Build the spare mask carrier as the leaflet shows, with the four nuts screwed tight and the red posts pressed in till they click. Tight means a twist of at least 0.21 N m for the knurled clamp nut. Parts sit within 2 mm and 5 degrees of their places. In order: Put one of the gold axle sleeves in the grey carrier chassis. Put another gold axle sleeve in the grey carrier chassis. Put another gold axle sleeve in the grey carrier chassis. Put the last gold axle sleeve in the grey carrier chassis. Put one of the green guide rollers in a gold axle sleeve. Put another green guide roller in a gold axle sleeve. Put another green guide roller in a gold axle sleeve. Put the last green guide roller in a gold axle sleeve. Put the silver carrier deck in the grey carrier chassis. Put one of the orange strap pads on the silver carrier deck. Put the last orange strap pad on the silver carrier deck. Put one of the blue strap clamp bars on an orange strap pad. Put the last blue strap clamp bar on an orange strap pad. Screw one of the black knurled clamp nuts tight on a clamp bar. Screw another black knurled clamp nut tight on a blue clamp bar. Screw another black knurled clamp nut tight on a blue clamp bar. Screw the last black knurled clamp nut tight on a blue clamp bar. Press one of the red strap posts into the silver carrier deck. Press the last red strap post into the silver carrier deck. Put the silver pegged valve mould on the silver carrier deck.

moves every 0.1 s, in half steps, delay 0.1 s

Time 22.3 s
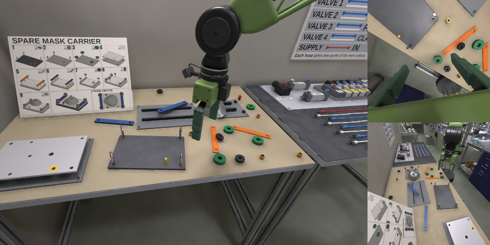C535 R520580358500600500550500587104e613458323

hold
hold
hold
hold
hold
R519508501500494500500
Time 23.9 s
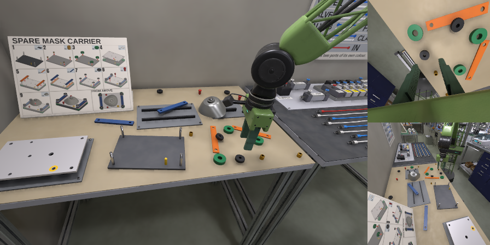C535 R558599359500600500500500600031e626447329

R568532503498474499500
R549524501501482498500
R532516502501488498500
R517508501
R506502500500498500500
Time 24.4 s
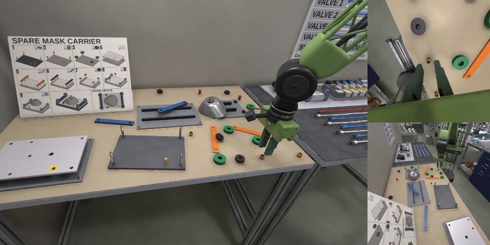C535 R572606360500600500482500598026e629446332

R500500500
hold
hold
hold
hold
hold
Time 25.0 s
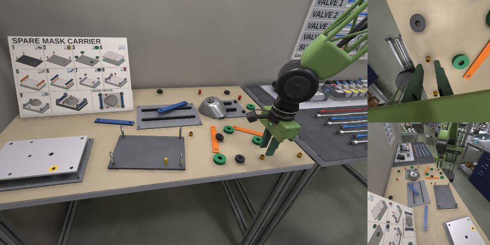C535 R573606360500600500481500598026e629446332

hold
R499500497
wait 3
R498506499
R496512498
R496518500
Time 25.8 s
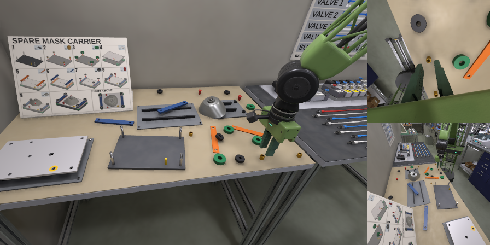C535 R572607359500600500481500598026e628447332

R497520501
R498528499
R498534499
R500524500
hold
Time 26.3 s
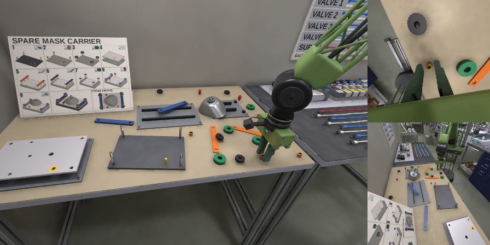C535 R571613359500600500481500598026e624450334

hold
hold
R500500500500500500474
hold
hold
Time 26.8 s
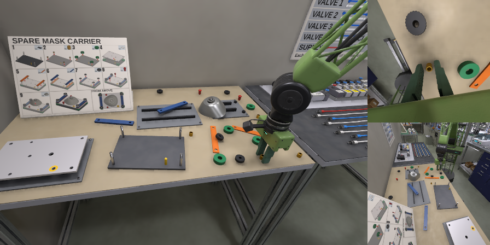C535 R572614359500600500481500598025e624451334

hold
hold
hold
hold
hold
R492482499
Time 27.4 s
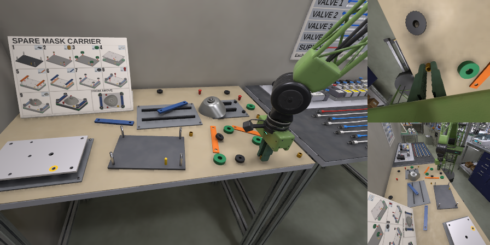C535 R572614359500600500481500598012e624451334

R477464497
R447460491500498500500
R418470488500496500500
R405478484500494500500
R403478483500494500500
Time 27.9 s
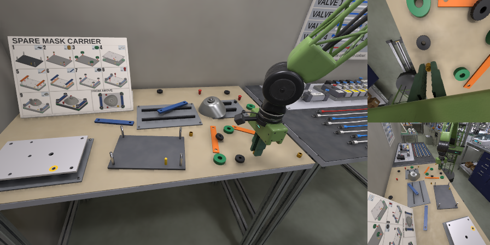C535 R561607358500600500480500598012e623450330

R401478482500496500500
R400478484499496502500
R400478484499496502500
R403478483499494502500
R401480482502494501500
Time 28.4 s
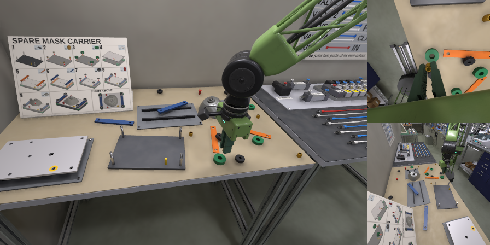C535 R534600353500600499476501597012e613458324

R403478483502496501500
R410480486499496502500
R422484489499496502500
R443488491
R462492493
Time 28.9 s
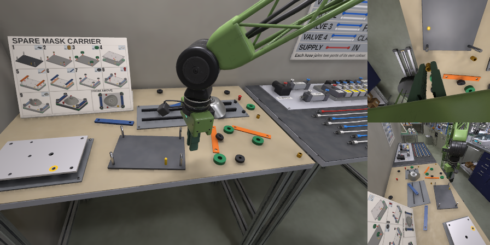C535 R509595349500600500471500596012e603469320

R481496499
hold
hold
R500498500500498500500
hold
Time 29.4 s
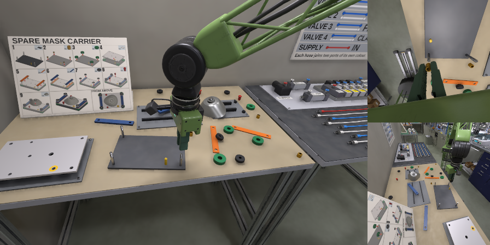C535 R504594348500600500471500596012e600472319

hold
hold
R500520500
R500538500
R500542500
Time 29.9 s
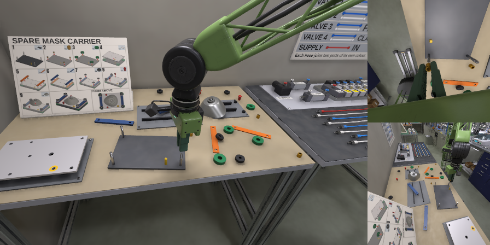C535 R504596347500600500470500595012e600473319

R500534500
R500544500
R500558500
R500552500
R500536500
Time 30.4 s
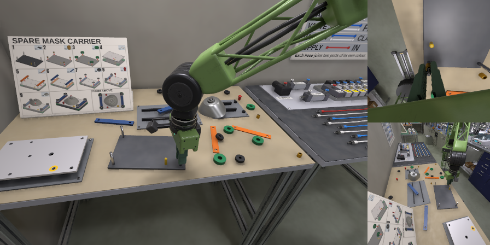C535 R504609347500600500470500595012e596480320

R500516500
hold
hold
R500502500500500500514
R500502500500500500510
hold
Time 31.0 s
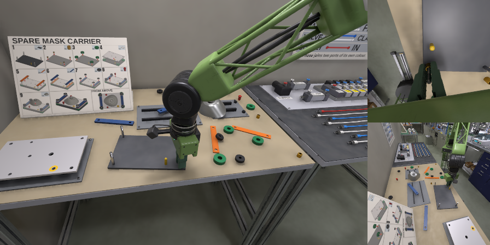C535 R504612347500600500470500595018e594482321

hold
hold
hold
R504480502
R514460502500502500500
R547456507500506500500
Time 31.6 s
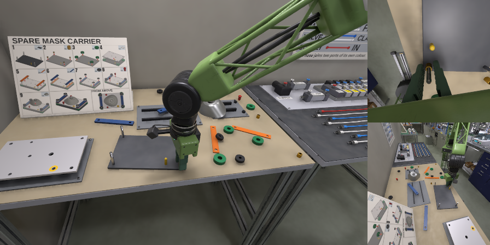C535 R505610348500600500470500596022e596479321

R578470511500512500500
R593484515500516500500
R600494514500516500504
R602502515501514498500
R602502515501514498500
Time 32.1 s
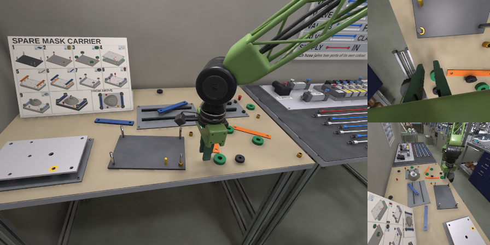C535 R524604351499600500481500598023e607465323

R600502514498516499500
R602502515498516499500
R603500517501514498500
R602500515501514498500
R602502515498516499500
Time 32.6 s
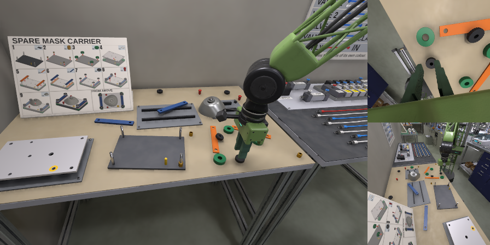C535 R552605355499600500495500600026e620452327

R602502515498516499500
R602502515501514498500
R600502514501514498500
R600502516501514498500
R600502516499516497500
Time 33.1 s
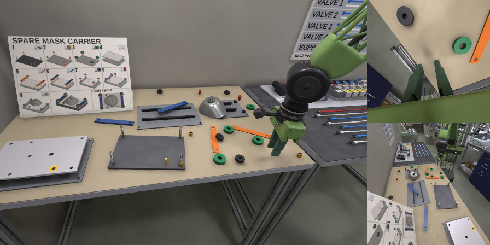C535 R580605359499600500509500600026e633442332

R594500513498514499500
R582502512500512500500
R560500508501508498500
R539502505501506498500
R518502503
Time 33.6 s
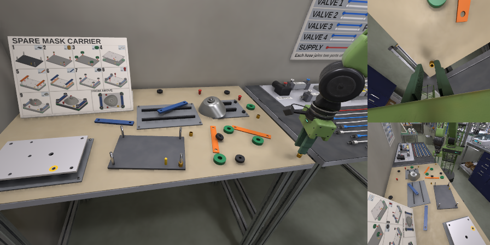C535 R603606363500600500521500598026e643437338

R506500500
hold
hold
hold
R500514500
R502530501
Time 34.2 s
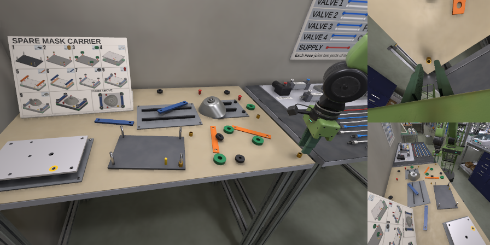C535 R606606363500600500522500598026e643437339

R499538502
R500534500
R500522500
hold
hold
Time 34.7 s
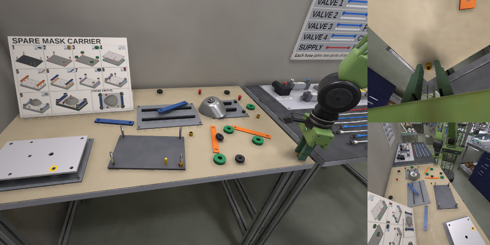C535 R606614364500600500522500598026e639442342

hold
R500500500498500499474
hold
hold
hold
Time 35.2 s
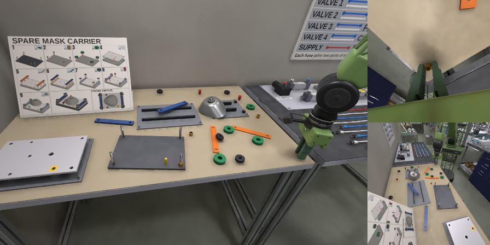C535 R606614364500600499522500598014e639442342

hold
hold
hold
hold
R497480501
R490460502
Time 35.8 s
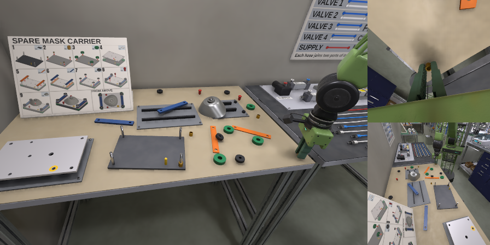C535 R606614364500600499522500598013e639442342

R469446511
R443444522
R426452527
R420464531
R422474530
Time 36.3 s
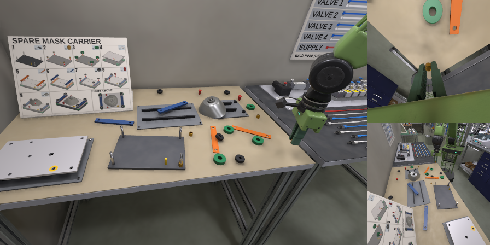C535 R595601368501600499522500598013e643437338

R433476526
R449482518
R467488512
R484494506
hold
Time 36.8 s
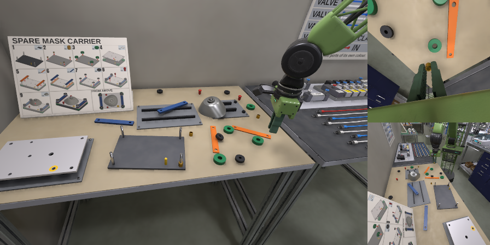C535 R579595373501600499522500598013e639440338

hold
hold
R501500498 B500501500
B504504501
B512510503
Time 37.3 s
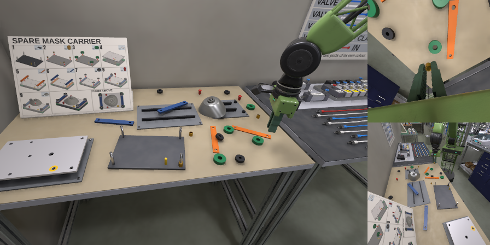C535 R578595373500600499522500598013e639440337

B520517504
B528524506
B535530508
B541535509
B545538509
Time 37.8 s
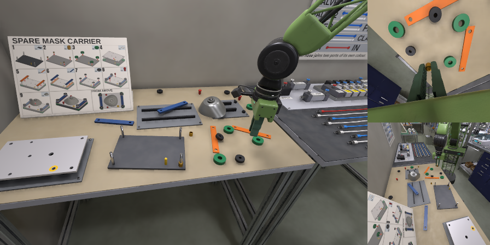C535 R558595366500600499520500598013e622440332

B549540510
B551541511
B552542511
B551540511
B549537510
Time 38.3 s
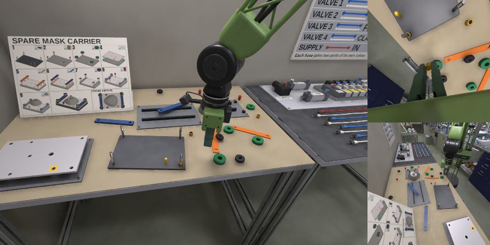C535 R519595352500600500516500599013e585440321

B546534509
B541530508
B534526507
B526520506
B519513504
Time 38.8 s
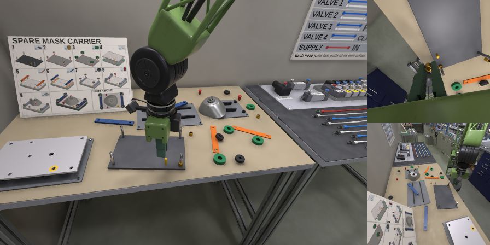C535 R489595341501600500513500599013e554440312

B510506502
hold
hold
hold
hold
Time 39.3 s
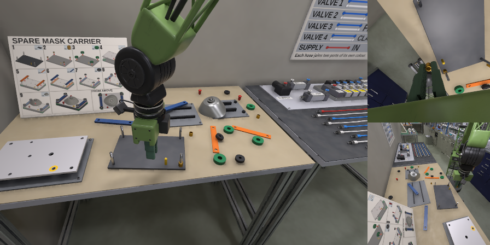C535 R484595340500600499512500599013e548440310

hold
R493484501
R481472503
R455478509
R430496518
R415508521500498500500
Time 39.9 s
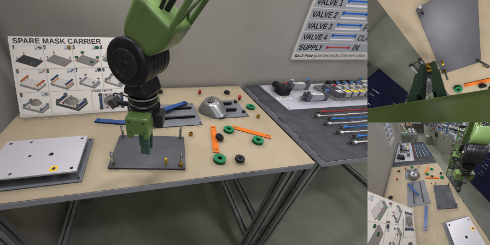C535 R479591341500600500512500599013e548440309

R414510518
R421510517
R435510516
R454506511
R469502507
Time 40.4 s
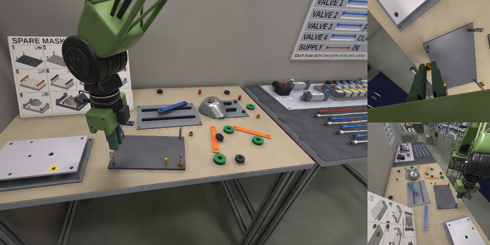C535 R458593345501600499511501599013e536452312

R486502503
hold
R500500500
hold
hold
hold
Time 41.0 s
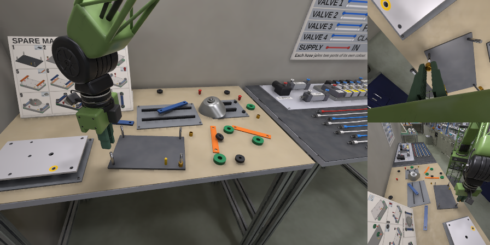C535 R454594346500600500512500599013e534454312

hold
hold
hold
R501500503
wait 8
R500518500
R502534501
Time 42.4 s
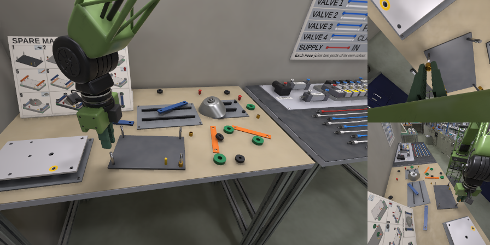C535 R454594346500600500512500599013e534454312

R500536500
R500524500
R500528500
R500538500
R500544500
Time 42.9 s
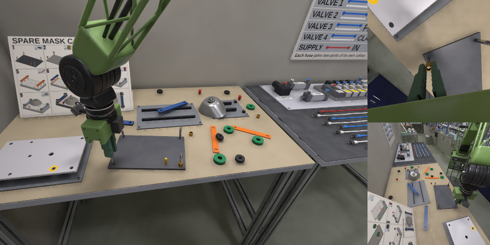C535 R454604346501600499512501599013e529460314

R500544500
R501536498
R500524500
hold
hold
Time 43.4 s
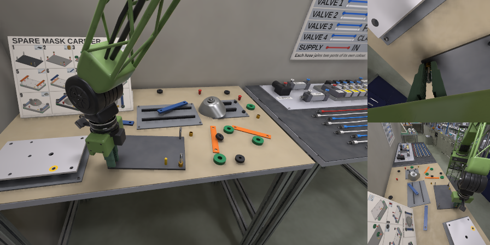C535 R454612346500600500512500599013e526464315

R500502500498498499514
R500502500498498499509
R500502500500500500500
hold
hold
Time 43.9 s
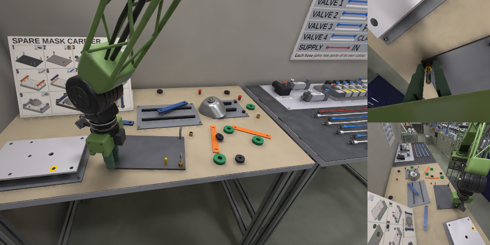C535 R454612346500600499511501599022e526464316

hold
R500478500
R502452501
R509426504
R520418510
R546434524500494500500
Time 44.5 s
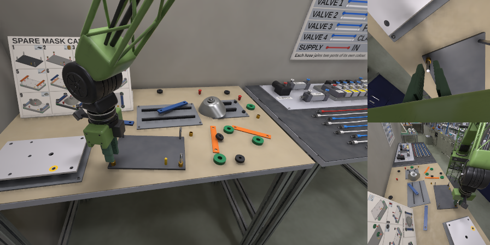C535 R455603347500600499511501599022e530459314

R574462535500488500500
R587488541500486500500
R591502542500486500504
R592508545501486498500
R594508546501488498500
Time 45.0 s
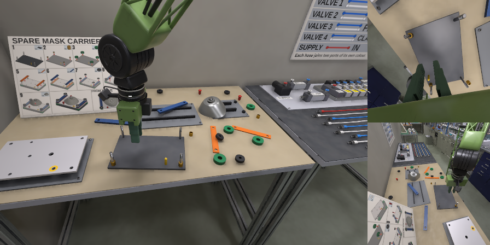C535 R474594356500600499501501600022e544447319

R593508543500488500500
R592508545500486500500
R592508545500486500500
R591508542500488500500
R583514539501488498500
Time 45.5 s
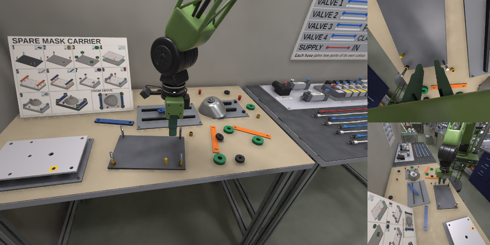C535 R499596369500600499489501599026e557441328

R569520533501490498500
R542524520
R514526508500498500500
R502520501
hold
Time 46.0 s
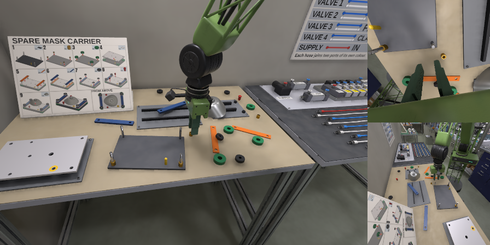C535 R514602376500600499481501598026e562441336

hold
hold
B499499499
B493495490
B482488474
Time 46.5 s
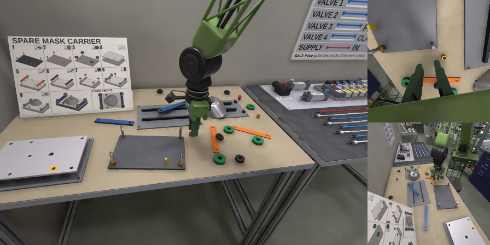C535 R514603376500600500481500598026e562442336

B471480457
B464473444
B462468438
B463467439
B468469446
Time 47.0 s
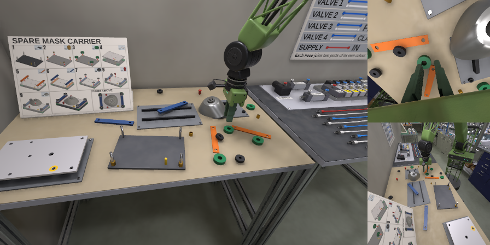C535 R555603403500600500498500600026e596442356

B478475458
B488485475
hold
hold
hold
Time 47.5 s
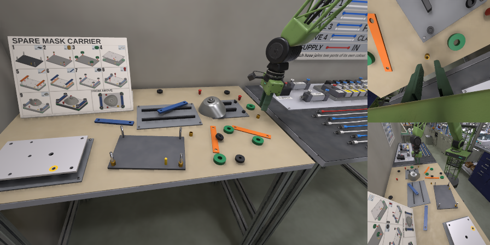C535 R590602421499600499511501599026e624442369

hold
hold
hold
R500508500
R500516500
R500516500
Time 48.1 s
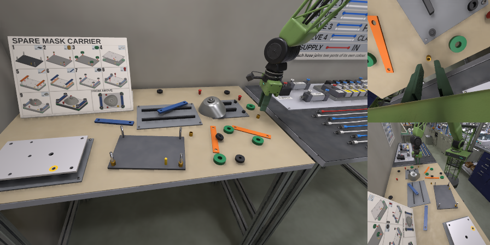C535 R589603421500600500511500599026e624442370

R502512501
hold
hold
hold
hold
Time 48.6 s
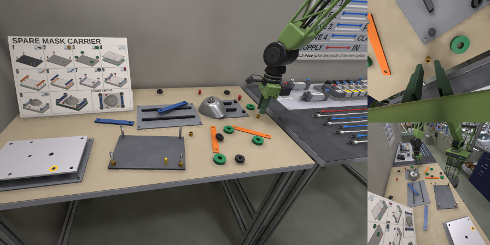C535 R590606421500600500511500599026e623444371

hold
hold
R498500499
R496500498
hold
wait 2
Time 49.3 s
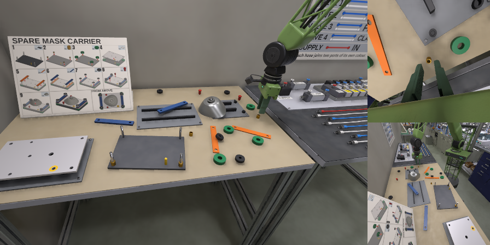C535 R589606421500600500511500599026e623444371

R498516499
R496532500
R496540500
R498534499
R500520500
